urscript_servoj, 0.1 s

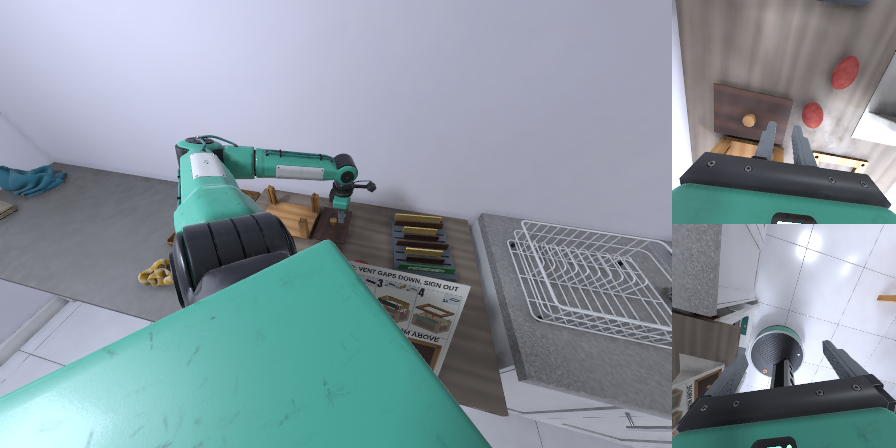R joints 76 73 -78 129 86 -92 76, 430 -331 292, 0 0 -100, -34 -94 0, 110. L joints -15 80 -2 110 74 -78 -23, 418 540 150, 0 1 -100, -69 -73 -1, 24. Torso joints 820. Base. Head 58 48. Camera 97 67 750, 35 57 -75, 85 -53 0
servoj([1.3312, 1.2734, -1.3626, 2.2587, 1.5027, -1.5975, 1.3213]) # right
rq_move(0) # right
servoj([-0.2672, 1.3884, -0.0280, 1.9131, 1.2881, -1.3592, -0.4048]) # left
rq_move(200) # left
set_torso([0.820])
set_base([0.000, 0.000, 0.0000])
set_head([1.0123, 0.8394])

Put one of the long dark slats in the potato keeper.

servoj([1.3306, 1.2740, -1.3629, 2.2591, 1.5023, -1.5960, 1.3210]) # right
servoj([-0.0570, 1.3152, -0.1806, 1.8958, 1.2423, -1.4316, -0.3873]) # left
set_torso([0.821])
set_base([0.000, 0.000, 0.0003])
set_head([1.0105, 0.8394])
